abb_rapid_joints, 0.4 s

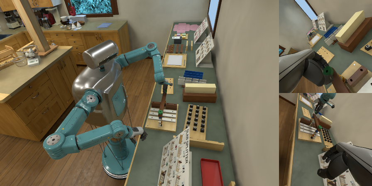R joints 60 95 -56 132 97 -51 -9, 359 -310 1075, 0 0 -100, 71 70 0, 33, tips 15 23 124, 22 70 125, 4 71 125. L joints 112 26 -115 106 88 -104 161, 448 203 1053, 1 -2 -100, -8 -100 2, 27, tips 15 -25 124, 20 -67 125, 4 -66 125. Torso joints 366. Base. Camera 582 -832 1893, -25 73 -63, 96 25 -9
T_ROB_R: MoveAbsJ [60.1,95.0,-56.1,132.2,96.8,-50.6,-8.6], vmax, fine, tool0;
T_ROB_R: g_MoveTo 32.8;
T_ROB_R: Set_thumb [14.9,22.8,124.3];
T_ROB_R: Set_index [21.5,70.4,125.1];
T_ROB_R: Set_middle [4.1,70.8,125.1];
T_ROB_L: MoveAbsJ [112.4,26.2,-114.7,105.9,88.4,-103.8,160.6], vmax, fine, tool0;
T_ROB_L: g_MoveTo 26.7;
T_ROB_L: Set_thumb [15.1,-24.9,124.1];
T_ROB_L: Set_index [20.5,-67.2,125.3];
T_ROB_L: Set_middle [4.0,-65.9,125.4];
Set_torso [366.0];
Set_base [0.0,0.0,0.0];

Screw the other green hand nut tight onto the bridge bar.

T_ROB_R: MoveAbsJ [60.2,95.0,-56.1,132.2,96.9,-50.7,-8.6], vmax, fine, tool0;
T_ROB_R: g_MoveTo 32.5;
T_ROB_R: Set_thumb [14.7,23.0,123.9];
T_ROB_R: Set_index [21.6,69.6,125.6];
T_ROB_R: Set_middle [3.9,70.7,124.7];
T_ROB_L: MoveAbsJ [112.5,26.0,-115.1,105.6,88.8,-103.5,160.3], vmax, fine, tool0;
T_ROB_L: g_MoveTo 11.8;
T_ROB_L: Set_thumb [17.2,-43.5,119.0];
T_ROB_L: Set_index [19.9,-54.2,121.5];
T_ROB_L: Set_middle [4.5,-60.9,123.8];
Set_torso [365.1];
Set_base [-0.1,0.0,0.0];
